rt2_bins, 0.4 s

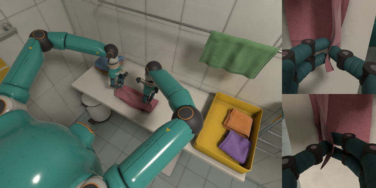R 517 -67 946, -7 8 -99, 100 6 -6, 0, tips 0 -5 142, 12 6 145, -12 7 145. L 505 133 946, -6 -8 -100, -100 -6 6, 0, tips 0 7 144, 12 -8 146, -12 -8 145. Base. Camera 94 -349 1667, 48 37 -79, 58 -81 -2

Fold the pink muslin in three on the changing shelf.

0 108 127 138 128 112 128 255 128 128 128 128 128 128 128 128 128 108 126 137 130 111 128 255 128 128 128 128 128 128 128 128 128 128 128 128
